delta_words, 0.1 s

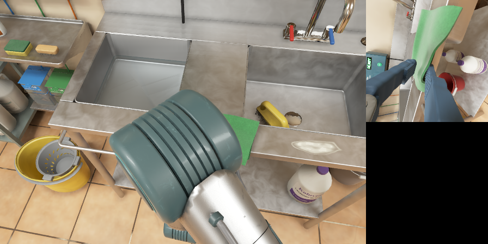R 30 729 353, 23 38 90, -9 92 -37, 26. Camera 1623, -4 85 53, 100 4 0

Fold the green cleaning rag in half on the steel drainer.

R left 4 near 26 ccw 1 close 3
